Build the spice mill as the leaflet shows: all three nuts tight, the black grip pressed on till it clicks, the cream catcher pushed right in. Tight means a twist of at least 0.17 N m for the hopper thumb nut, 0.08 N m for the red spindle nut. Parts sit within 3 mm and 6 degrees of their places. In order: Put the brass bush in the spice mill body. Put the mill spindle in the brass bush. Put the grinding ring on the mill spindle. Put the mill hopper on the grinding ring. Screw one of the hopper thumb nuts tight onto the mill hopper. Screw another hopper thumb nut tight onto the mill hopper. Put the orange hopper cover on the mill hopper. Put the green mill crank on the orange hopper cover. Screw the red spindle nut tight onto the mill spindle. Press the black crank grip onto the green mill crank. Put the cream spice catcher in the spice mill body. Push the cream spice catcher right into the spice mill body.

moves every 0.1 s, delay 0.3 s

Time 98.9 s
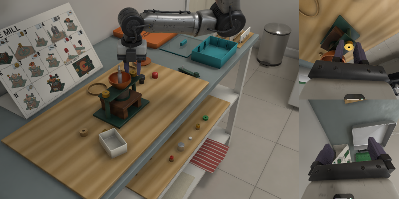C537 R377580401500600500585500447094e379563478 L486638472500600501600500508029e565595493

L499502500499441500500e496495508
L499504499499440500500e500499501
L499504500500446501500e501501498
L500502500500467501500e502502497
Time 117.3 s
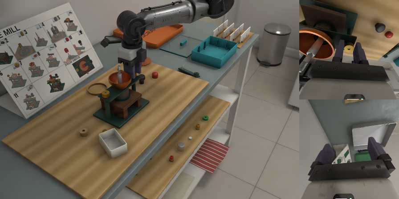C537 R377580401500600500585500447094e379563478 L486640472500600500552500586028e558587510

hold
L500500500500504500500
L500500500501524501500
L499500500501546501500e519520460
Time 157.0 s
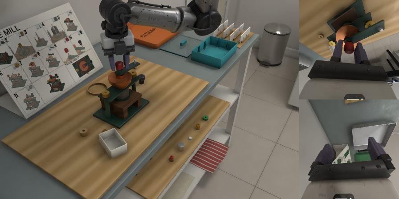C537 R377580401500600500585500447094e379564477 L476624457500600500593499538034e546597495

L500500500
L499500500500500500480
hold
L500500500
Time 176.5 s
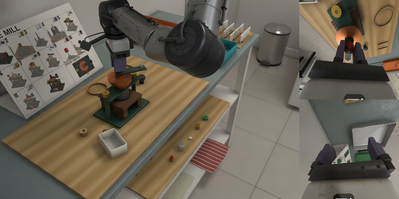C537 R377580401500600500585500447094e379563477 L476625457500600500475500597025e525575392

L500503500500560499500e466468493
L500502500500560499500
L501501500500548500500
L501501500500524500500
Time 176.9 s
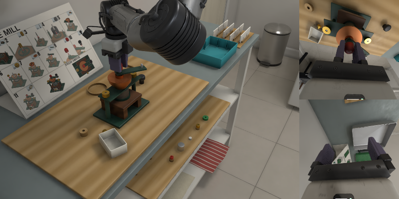C537 R377580401500600500585500447094e379563477 L476625457499600500558500581025e512562386

hold
hold
L500501501500501499515
L500501501500501499509
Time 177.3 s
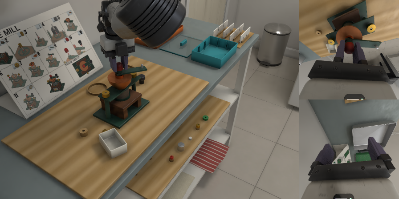C537 R377580401500600500585500447094e379564477 L476625457499600500591501541025e502551384

hold
hold
L500500501500495500500
L500498500500475500500e516515500
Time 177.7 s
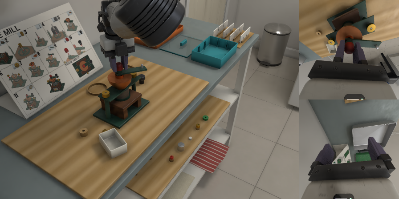C537 R377580401500600500585500447094e379564477 L476625457500600500592500540034e501551384

L500498500500454500500
L501499500500443500500
L500500500500441500500e533534509
L500500500500441500500
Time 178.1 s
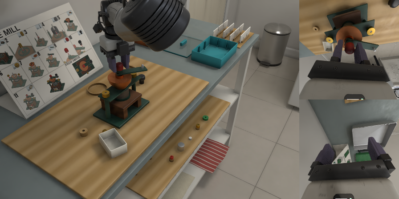C537 R377580401500600500585500447094e379563477 L476625457500600500573500568034e507557385

L500500500499441500500
L500500500499441500500
L500501501499441500500e530531521
L500501501500441500500
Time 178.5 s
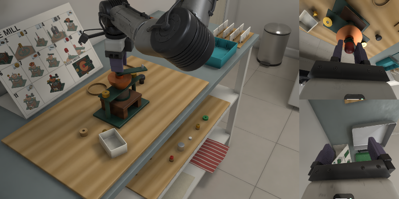C537 R377580401500600500585500447094e379564477 L476625457500600500496500600034e520570389

L500500501500441500500
L500500499499441500500
L500500500499441500500
L500501501500441501500
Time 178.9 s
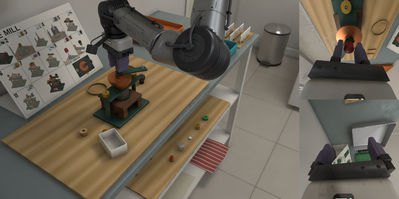C537 R377580401500600500585500447094e379563477 L476625457501600500428500570034e530580396

L500501501500441501500
L501500500499441500500e522522538
L500500500499441499500
L500500500500441500500
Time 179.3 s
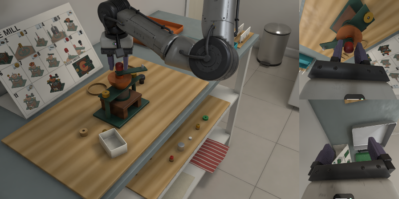C537 R377580401500600500585500447094e379563477 L476625457500600501400500491034e540590407

L499500500500441500500
L500500500500441500500
L500500501499441500500
L500500501499442500500
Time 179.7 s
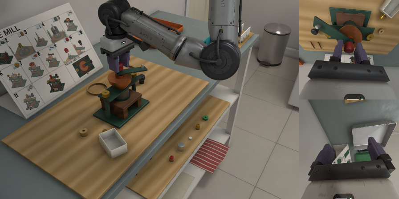C537 R377580401500600500585500447094e379563477 L476625457500600501443501418034e548598424

L499500501500442500500
L499500500500441500500
L500500500499441500500
L500500501499441500500
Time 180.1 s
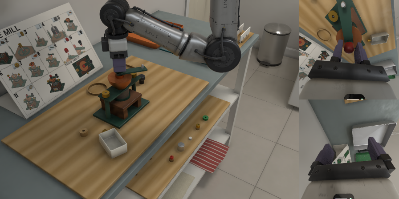C537 R377580401500600500585500447094e379563477 L476625457500600501535501406034e554604449

L499500501499441500500
L499500500499441500500
L499500500499445500500e489489550
L499500500499465500500
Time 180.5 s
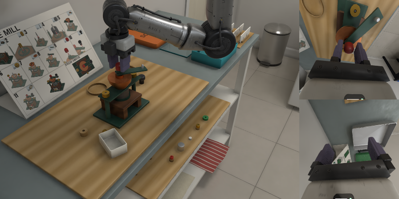C537 R377580401500600500585500447094e379563477 L476625457500600501590500456034e554604467

hold
hold
hold
L500500500500500501481
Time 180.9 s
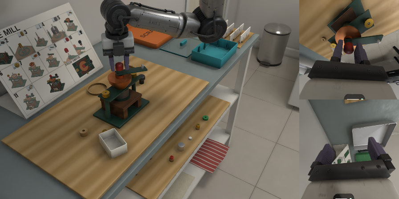C537 R377580401500600500585500447094e379563477 L476625457500600500598500519034e550600487

L500500500
hold
hold
hold
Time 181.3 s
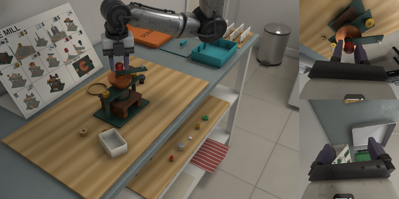C537 R377580401500600500585500447094e379563477 L476625457500600500598500519034e550600487

hold
L500500500500504500500
L499502500500523500500
L499504500500544500500
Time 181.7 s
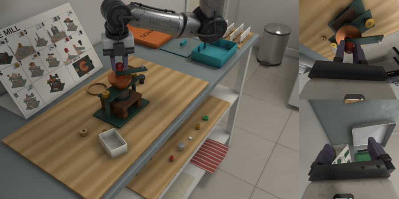C537 R377580401500600500585500447094e379563477 L476625457499600500598501519025e550600487

L500506499500555500500e512511447
L501507500500557500500e511508443
L501508500500558500500
L501508500500558499500
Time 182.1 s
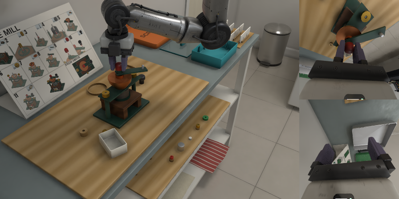C537 R377580401500600500585500447094e379563477 L476625457499600500594501467025e553603473

L501507500500557499500
L502507500501557499500
L502507500501557499500
L502507500500558499500
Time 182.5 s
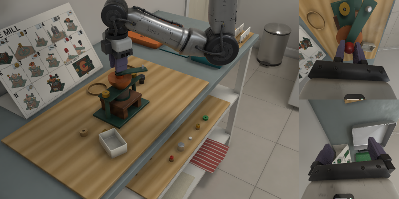C537 R377580401500600500585500447094e379563478 L476625457499600500549500413025e554604456

L502507500500558499500
L502507500500557499500
L502507500500557499500
L502507500500558499500
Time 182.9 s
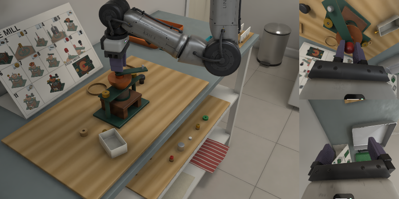C537 R377580401500600500585500447094e379563477 L476625457499600500468500405025e552602436

L501507499500558499500
L501507499500557499500
L502507499500557499500
L502507500500558500500
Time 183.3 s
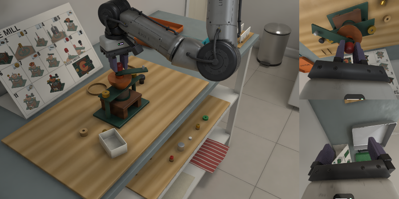C537 R377580401500600500585500447094e379563477 L476625457500600500409500459025e546596418

L501507500500558500500
L501507500500557499500
L501507500500557499500
L501507499500557500500
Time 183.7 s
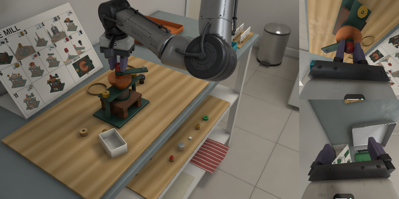C537 R377580401500600500585500447094e379563477 L476625457499600500408499540025e537587403

L501507499500557500500
L501507500500557500500e473474485
L501507500499557499500e472474488
L501507500499554499500e473475491
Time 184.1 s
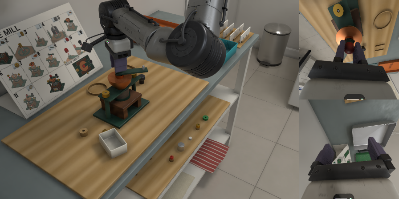C537 R377580401500600500585500447094e379563477 L476625457499600500477500597025e523573390

L501507499500535499500e483484495
Le494495498
hold
hold
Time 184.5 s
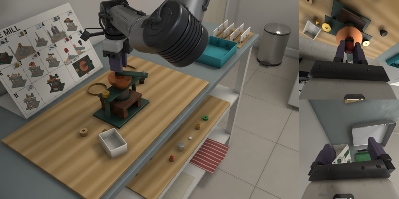C537 R377580401500600500585500447094e379563477 L476626457500600499542501591025e514564387

L501503500
L501500500500497500500
L501499500500480500500
L501499501500460499500
L500500501500450500500
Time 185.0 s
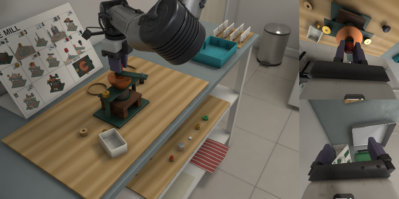C537 R377580401500600500585500447094e379564477 L476626457500600500547500588025e512562386

L500500500500449500500
L500500500500449500500e527527516
L500500500500452500500
L501500500499469500500
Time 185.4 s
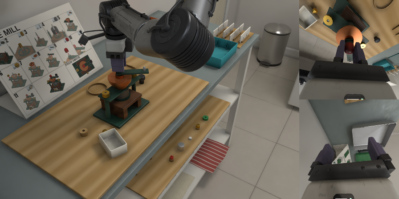C537 R377580401500600500585500447094e379564477 L476625457500600500501500600025e519569388

hold
hold
hold
L500500501501495500500
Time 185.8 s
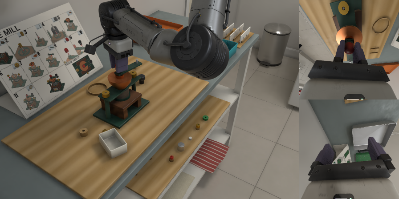C537 R377580401500600500585500447094e379564477 L476626457500600499440501580025e528578394

L499500501501490500500
L500500500500492500500
hold
hold
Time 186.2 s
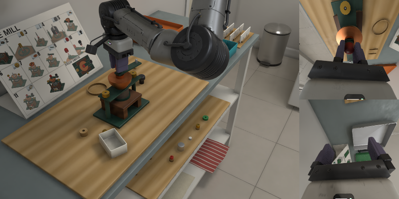C537 R377580401500600500585500447094e379564477 L476626457500600500438500579025e529579395

hold
L500499500500500500522
hold
hold
hold
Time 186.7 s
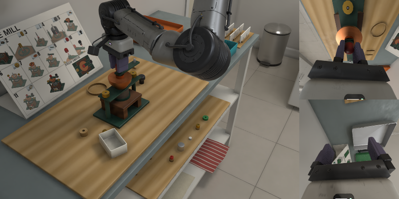C537 R377580401500600500585500447094e379564477 L476626457500600500433500574025e530580395

hold
hold
L500495500
L500486500
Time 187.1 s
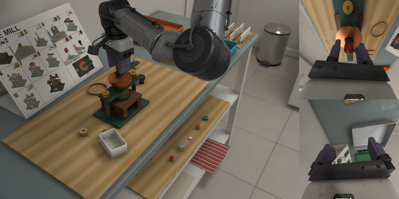C537 R377580401500600500585500447094e379564477 L476625457500600500433500574047e530580395

L501478503
L503476508500501500500
L507480520500503500500
L512485534500504500500
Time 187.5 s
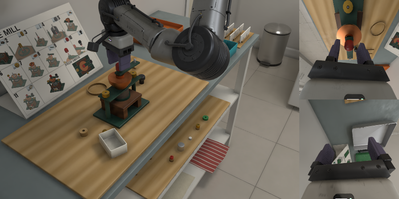C537 R377580401500600500585500447094e379564477 L476620457500600500433500574047e528579395

L517494545500505499500e479513524
L518503549500506500500
L518513547500507500500
L518522545500508500500
